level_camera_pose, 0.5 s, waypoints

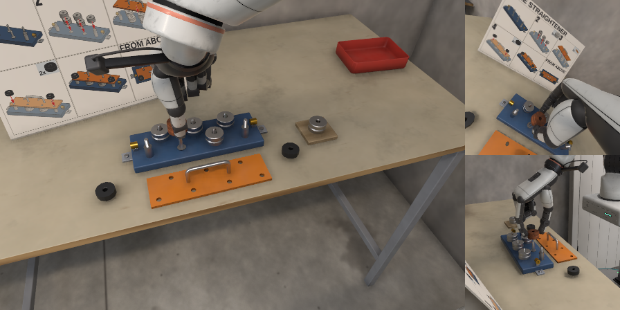R -106 414 493, 0 100 0, -28 0 96, 18, tips 22 40 176, 21 94 178, 9 64 89, -14 61 79, -31 59 72. Camera 507, 0 72 70, 100 0 0
R473603373500600500472500596018t500500500i500500500m500500500r500500500l500500500

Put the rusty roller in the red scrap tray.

R476597375499600500476500597002t500511497i501490497m500499500r500500499l501500500
